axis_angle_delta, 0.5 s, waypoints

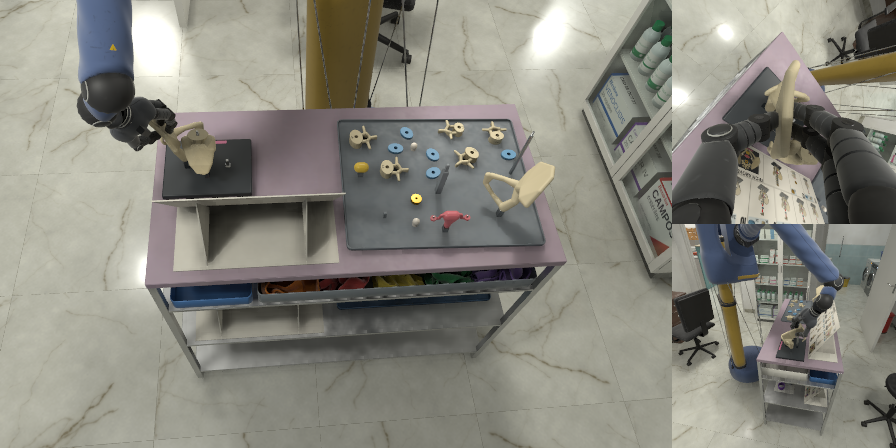R 132 -890 1083, -24 48 -85, -2 87 50, 7, tips 0 -16 176, 15 14 178, -15 14 178. Base. Camera 1033 -1204 2159, -34 38 -86, 66 75 6

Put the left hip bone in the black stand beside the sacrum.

position: -0.1 0.0 0.1; gripper: 1.8; thumb: 0.0 -0.6 0.0; index: 0.0 0.6 0.0; middle: 0.0 0.6 0.0
base: 0.0 0.0 0.0
